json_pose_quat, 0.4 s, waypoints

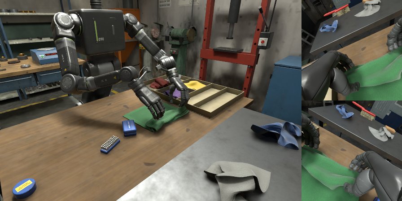R 546 -74 869, 3 26 -97, 100 1 4, 43, tips 15 18 124, 21 76 125, 4 76 125, -13 77 122, -28 79 109. L 553 73 868, 3 -26 -96, -100 0 -4, 44, tips 14 -18 124, 21 -77 125, 4 -76 125, -13 -76 122, -27 -78 109. Base. Camera 1051 -616 1272, -64 64 -42, 71 70 -2
{"right": {"position": [0.546, -0.074, 0.869], "rotation": [0.079, -0.697, -0.706, -0.104], "gripper": 0.043, "thumb": [0.015, 0.018, 0.124], "index": [0.021, 0.076, 0.125], "middle": [0.004, 0.076, 0.125], "ring": [-0.013, 0.077, 0.122], "little": [-0.028, 0.079, 0.109]}, "left": {"position": [0.553, 0.073, 0.868], "rotation": [0.080, 0.699, -0.703, 0.106], "gripper": 0.044, "thumb": [0.014, -0.018, 0.124], "index": [0.021, -0.077, 0.125], "middle": [0.004, -0.076, 0.125], "ring": [-0.013, -0.076, 0.122], "little": [-0.027, -0.078, 0.109]}, "base": [0.000, 0.000, 0.000]}

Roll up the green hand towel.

{"right": {"position": [0.541, -0.068, 0.861], "rotation": [0.047, -0.664, -0.735, -0.126], "little": [-0.028, 0.078, 0.109]}, "left": {"position": [0.547, 0.070, 0.859], "rotation": [0.040, 0.666, -0.733, 0.132], "gripper": 0.040, "thumb": [0.016, -0.022, 0.124], "index": [0.021, -0.075, 0.125], "middle": [0.004, -0.075, 0.125], "ring": [-0.013, -0.073, 0.122], "little": [-0.027, -0.075, 0.109]}}
